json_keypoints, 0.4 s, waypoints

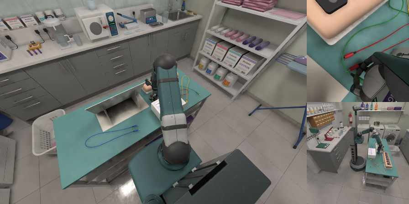R 527 -160 27, -16 64 -75, 1 -76 -65, 0, tips 18 35 106, 19 56 108, 7 45 62. Base. Head -31 53. Camera 4 135 812, 52 -31 -80, -51 -86 0
{"arm": {"points": [545.6, -236.9, 117.6, 526.9, -152.6, 33.7, 527.1, -168.1, 20.5], "thumb": [17.7, 35.1, 106.2], "index": [19.2, 55.9, 107.5], "middle": [6.7, 45.0, 62.2]}, "base": [0.0, 0.0, 0.000], "head": [-0.537, 0.926]}

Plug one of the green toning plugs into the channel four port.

{"arm": {"points": [526.0, -224.4, 116.7, 510.6, -141.2, 31.1, 510.9, -156.6, 18.4], "thumb": [18.1, 39.7, 103.7], "index": [19.8, 52.0, 105.5], "middle": [6.7, 45.0, 62.1]}, "base": [-0.1, 0.0, 0.000]}
